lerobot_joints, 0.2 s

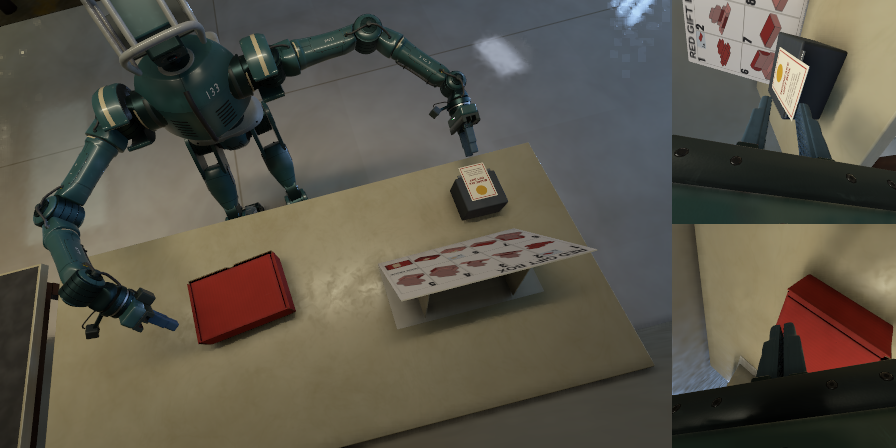R joints 89 40 -71 69 -91 73 -97, 653 -223 171, 44 36 -82, -68 -47 -57, 2. L joints 82 93 -102 57 2 43 -4, 471 700 105, 94 -13 -31, -31 4 -95, 28. Torso joints 300. Base. Camera 881 204 962, -37 5 -93, 35 93 -10
{"right_j1.pos": 88.9, "right_j2.pos": 40.2, "right_j3.pos": -70.7, "right_j4.pos": 69.5, "right_j5.pos": -90.9, "right_j6.pos": 73.2, "right_j7.pos": -97.2, "right_grip.pos": 2, "left_j1.pos": 82.3, "left_j2.pos": 92.5, "left_j3.pos": -101.9, "left_j4.pos": 57.5, "left_j5.pos": 1.7, "left_j6.pos": 42.7, "left_j7.pos": -4.5, "left_grip.pos": 25, "t1.pos": 300.1, "forward.pos": 0.0, "left.pos": 0.0, "turn_left.pos": 0.0}

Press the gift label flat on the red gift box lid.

{"right_j1.pos": 88.9, "right_j2.pos": 40.3, "right_j3.pos": -70.7, "right_j4.pos": 69.5, "right_j5.pos": -90.9, "right_j6.pos": 73.2, "right_j7.pos": -97.2, "right_grip.pos": 6, "left_j1.pos": 78.2, "left_j2.pos": 87.7, "left_j3.pos": -107.9, "left_j4.pos": 54.3, "left_j5.pos": 26.4, "left_j6.pos": 44.2, "left_j7.pos": -22.8, "left_grip.pos": 25, "t1.pos": 300.2, "forward.pos": 0.0, "left.pos": 0.0, "turn_left.pos": 0.0}
